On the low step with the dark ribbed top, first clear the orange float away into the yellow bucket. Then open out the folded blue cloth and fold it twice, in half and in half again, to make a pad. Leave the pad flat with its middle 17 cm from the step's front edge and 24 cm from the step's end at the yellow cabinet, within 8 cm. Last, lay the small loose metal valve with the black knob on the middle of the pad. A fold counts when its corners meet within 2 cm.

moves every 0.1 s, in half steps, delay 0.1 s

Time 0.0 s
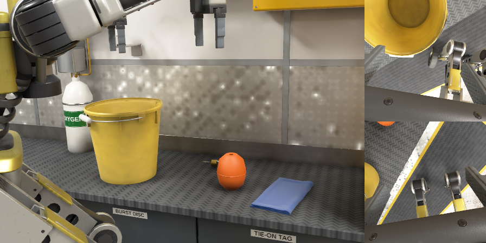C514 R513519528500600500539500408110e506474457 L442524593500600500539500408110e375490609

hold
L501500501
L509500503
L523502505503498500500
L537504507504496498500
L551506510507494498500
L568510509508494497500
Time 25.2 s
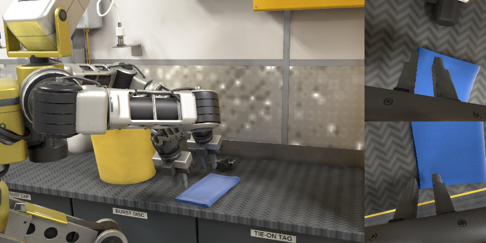C514 R491628555518591538591500458021e504549472 L516628600517591539592499462021e445546594

hold
hold
R501518501 L504520501500502500500
R499536504 L509538503500506500500
R499540504 L507538501
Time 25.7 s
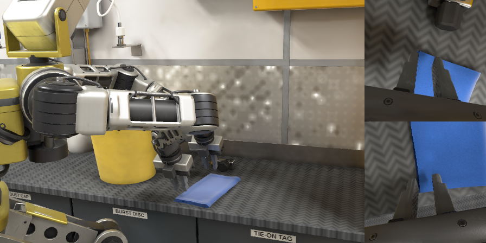C514 R490631555518591538591500458021e504550472 L517631600516591539592500462021e445547594

R500528500 L503526500
R500518500 L500518500
R500512500 L500514500
R500506500
hold
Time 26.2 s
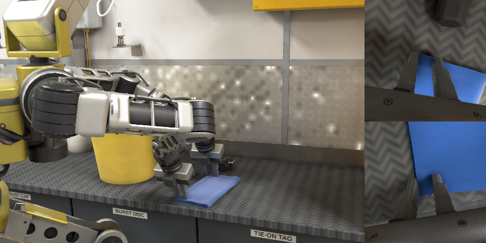C514 R490636555518591538591500458021e502555473 L518637601517591538592499460021e446551592

hold
R500502500500500500494 L500502500500500500494
hold
L499502501500500500494
R500502500500500500494
L499502501500500500497
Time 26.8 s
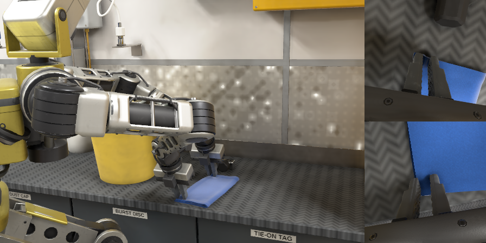C514 R490636555518591538591500458016e502555473 L518637600518591538592499460010e446551592

R500502500500500500497 Le504496498
L499504501500500503497
R499502499499500501497
L499502501500500500500
hold
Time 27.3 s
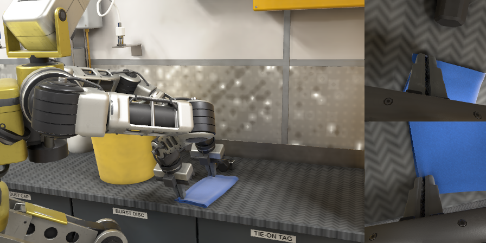C514 R490636556518591539591500458003e502555473 L518637600517591538592500460003e447551591

hold
L499504501500498500504
R501504499500500500504
hold
hold
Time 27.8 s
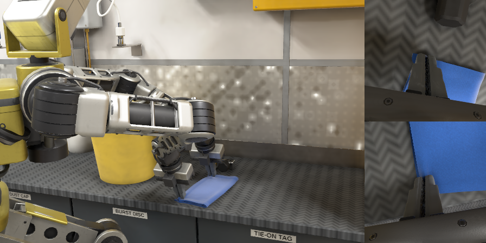C514 R490636556518590539591500458003e502555473 L518636600517591538592499460003e447551591

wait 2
R508476494499504501500 L508476497497508494500
R519448488497508503500 L518448490494516489500
R528436485496510502500 L528434485494520486500
R532440481496508502500 L532438481494518486500e485464516
R538446478496508502500 L538446478492518485500
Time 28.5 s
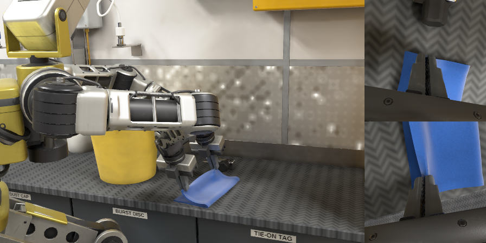C514 R494628553519591536589500454003e505549471 L521628598527590534587492452003e444546595

R544452473494508503500 L544452473492518485500
R550462470493510504500 L551462472491520486500
R554470469493510504500 L556468467490520488500
R558482467493510504500 L557482466493518487500
R560494463493508504500 L560494463497518489500
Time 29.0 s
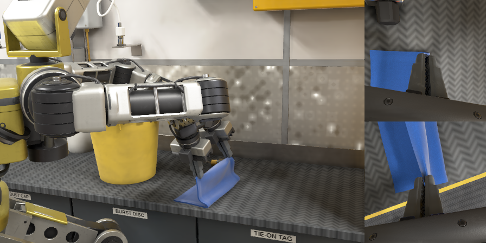C514 R506616546519593530585500447003e509541463 L533616591542588520576477439003e444542595

R560506463493510504500 L561508464501516493500
R558518464493510502500 L560518466504516493500
R554532469493510502500 L553530467505516494500
R549542472494510503500 L547538473507516496500
R537548475494510503500 L539544476507514496500
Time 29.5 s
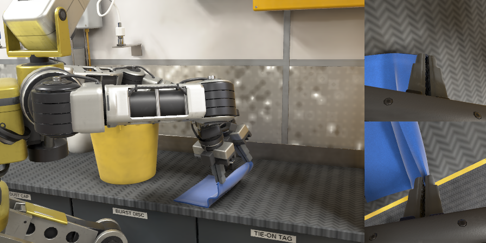C514 R523620536518596522580499439003e511543456 L550620581551585513563473427003e455550582

R531548479496508502500 L532548481507512496500
R522546485499506501500 L522546488506510497500
R515542490499506501500 L517540491506510500500
R508524494 L510524495
R501508499
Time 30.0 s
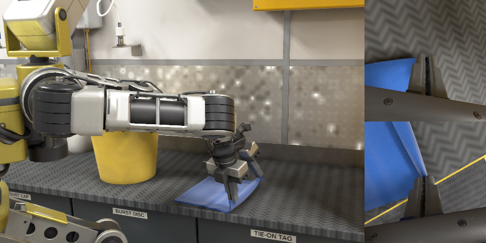C514 R529631532518597519576499435003e510549456 L556630577554583512555476420003e459558572

L500500503501500499500
hold
hold
R500500500500500500524 L500500500500500500524
L500500500
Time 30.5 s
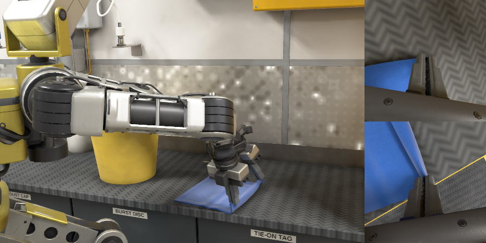C514 R529632532518597519575499434003e510549456 L557632577554583512554476420003e460559571

hold
hold
R501496499 L501496499
R507474496 L503474497e499476513
R510450495 L500450500500498500500
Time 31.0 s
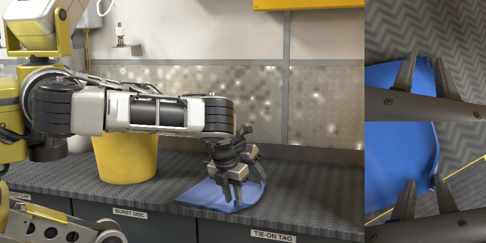C514 R530631532518597519575499434027e511548455 L557631576554583512554476420027e460558572

R490444507500496500500 L481446512500492506500
R462456522503492500500 L461458524499484510500
R437478537503488500500 L440478537499476516500
R425496548501484499500 L429498543498472520500
R418508549501482499500 L424510546498470520500e477482536
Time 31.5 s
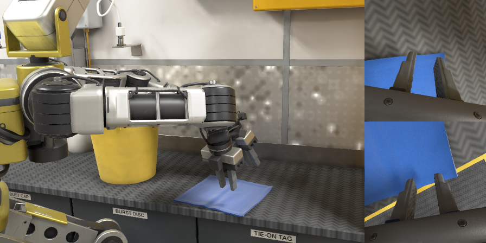C514 R523621536517596521579500438027e511543456 L549620581547586518564480426027e456549581

R418510549503484500500 L422512548498468520500e478482532
R418514549504484498500 L421514549498468520500e474484530
R417518551504484498500 L419518548498470520500
R415526552503484500500 L417528548498470520500
R421532549503484500500 L421534546498472520500
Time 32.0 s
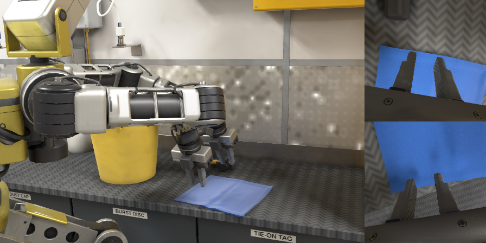C514 R501624549515595526587500451027e506546468 L529624594525593526585492448027e449545590

R450524530 L449524531499482513500
R483508509501496499500 L482508510
R500500500
hold
R500504500 L501504499
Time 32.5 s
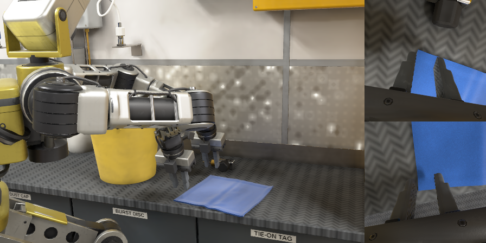C514 R491628556513595528591500458027e502549476 L518628600513595528592500460027e445546594

R497520500 L501522499500502500500
R496540502 L500540497500504500500
R496542502 L499542499
R499530501 L501530499
R500520500 L501520499
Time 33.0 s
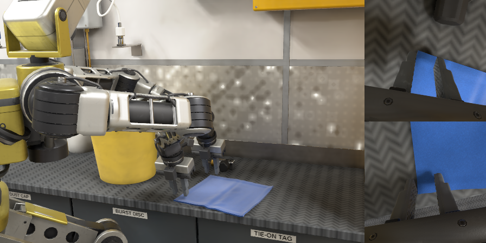C514 R490635556513595528591500458027e500553477 L518635600513595528591500458027e446550592

R501514499 L500514500
hold
R500504500
R500504500499500501494 L500504500499500501494
hold
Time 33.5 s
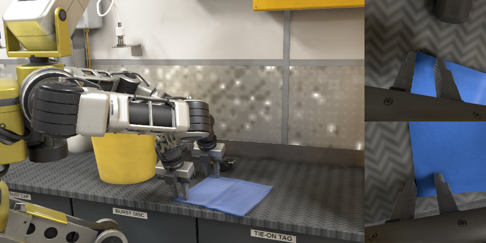C514 R490638556513595528591500458027e499555477 L518638600513595528591500458027e447552591

L497504500500500500494
R499502499500500500494 L497504500
L499504501500500500494
R499502499500500500494
L499504501500500500496
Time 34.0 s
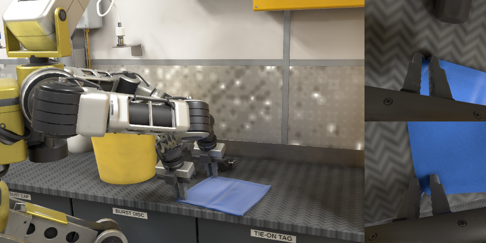C514 R490638556513595528591500458009e499555477 L518638600514595528591499458012e447552591

R500502500500500500497
L499504501500500503497
R500504500500500500497
L497506500500500500500
hold
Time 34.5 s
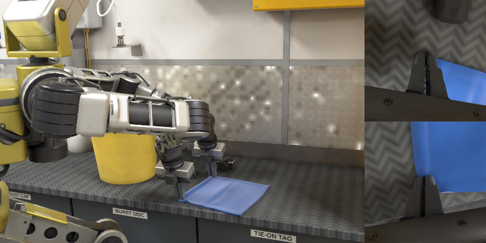C514 R490638556513595529591500458003e499555477 L518637600513595528591500458004e447552591

R499502499499500501500 L499506501500500500497
hold
R500504500500500500504
L499506501500500500504
hold
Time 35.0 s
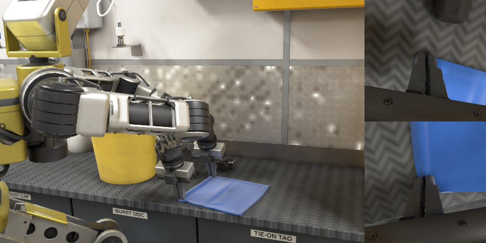C514 R490638556513595529591500458004e499555477 L518637600514595528591499458003e447552591

R499502499499500501500
hold
R500504500
hold
hold
R507474496500502500500 L507476496498506496500e496480510
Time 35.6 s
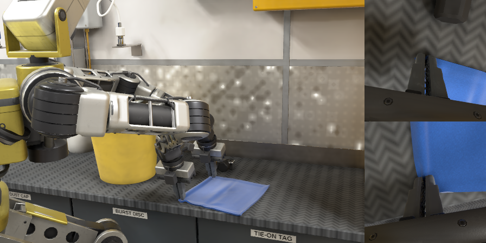C514 R490638556513595528591500458004e499555477 L518637600514595528591499458004e447552591

R517446491500506500500 L517448491497514492500e488460519
R528432485499508501500 L526432486497516489500
R533436482499508501500 L531438482495516487500
R540444478499508501500 L539444476494518486500
R544450473497508500500 L547450473494518486500
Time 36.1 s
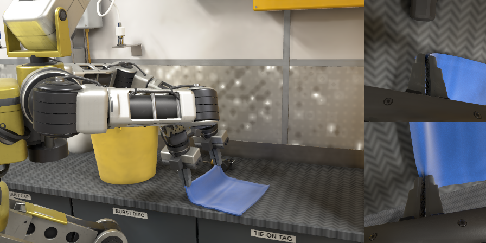C514 R496624553514595527588500453003e504547473 L524624596525594522584490447004e444545595

R553464470496508502500 L554462469494518486500
R558476467496508502500 L557476466494518486500
R561492464499510501500 L560492463497518489500
R563506463497510500500 L560506463501518490500
R560524466497510500500 L558522464505518491500
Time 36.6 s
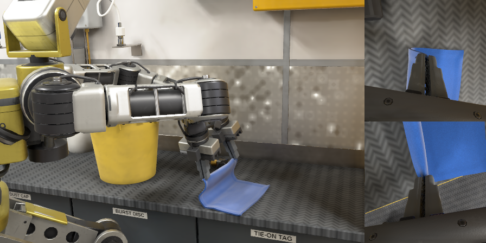C514 R511617544515596524584500446003e509542463 L538617587538592513573479435004e448544591

R554538469497508500500 L553536467507518493500
R543546475497508500500 L544546473505516494500
R533550479497508500500 L533550479507514496500
R524550487500508500500 L524550487506512497500
R517544491500506500500 L517542491506510497500
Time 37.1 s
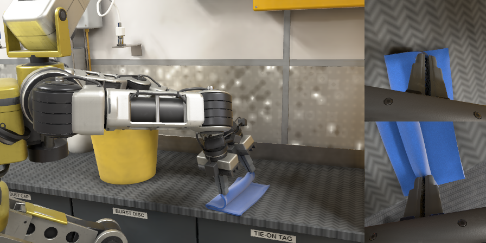C514 R523628537516597520580499440003e510547459 L550628580544589511561479424003e457554578

R510526495 L507526496
L503508497
L500500500500502500500
hold
hold
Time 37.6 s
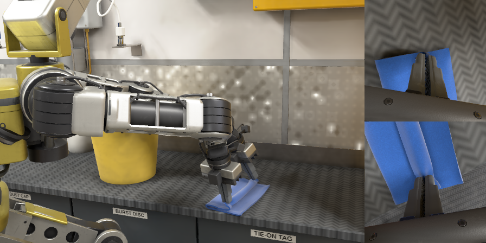C514 R524632536517597520578499438003e509550459 L552632579546588511558480421003e459558573

R500500500500500500528 L500500500500500500528
hold
hold
hold
hold
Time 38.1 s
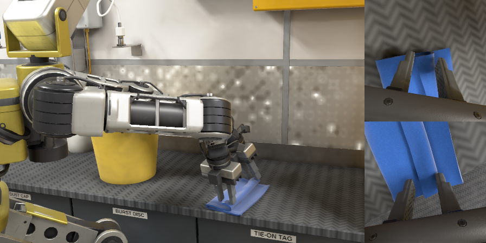C514 R525632536517597520579499438031e509550459 L552632579546588511558480421031e459558573

hold
hold
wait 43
R501496499 L501496499
R507472496 L504472498e503476508
R512446490 L504446496
